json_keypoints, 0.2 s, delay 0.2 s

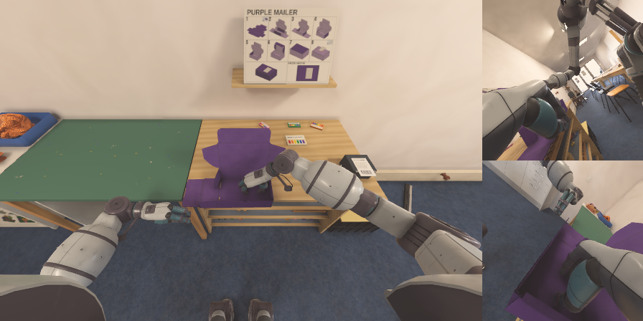R 514 -58 824, 9 1 -100, -2 100 1, 40, tips 22 27 153, 30 88 154, 6 88 154. L 367 233 844, 5 -71 -71, -1 71 -71, 0, tips 21 -53 152, 30 -64 155, 7 -60 152. Base. Head 0 50. Camera 104 0 1543, 64 0 -77, 0 -100 0
{"right": {"points": [503.4, -59.7, 943.4, 514.4, -87.9, 823.5, 513.4, -27.9, 824.3], "thumb": [21.7, 27.5, 153.1], "index": [29.5, 87.7, 154.4], "middle": [6.0, 88.0, 154.2]}, "left": {"points": [360.6, 317.5, 928.5, 366.8, 239.7, 836.8, 367.0, 225.6, 850.9], "thumb": [20.8, -52.9, 152.1], "index": [29.6, -63.8, 154.6], "middle": [6.7, -60.2, 152.4]}, "base": [0.0, 0.0, 0.000], "head": [-0.001, 0.874]}

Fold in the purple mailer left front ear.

{"right": {"points": [503.0, -62.6, 930.6, 513.3, -88.0, 810.1, 512.3, -28.9, 812.1], "thumb": [22.7, 28.9, 153.4], "index": [30.5, 87.7, 155.4], "middle": [6.0, 88.1, 154.2]}, "left": {"points": [355.7, 238.9, 914.5, 383.5, 161.4, 826.6, 379.5, 147.2, 840.1], "thumb": [25.6, -82.6, 138.0], "index": [28.6, -42.1, 144.4], "middle": [7.0, -53.6, 148.8]}, "base": [0.0, -0.1, 0.000]}
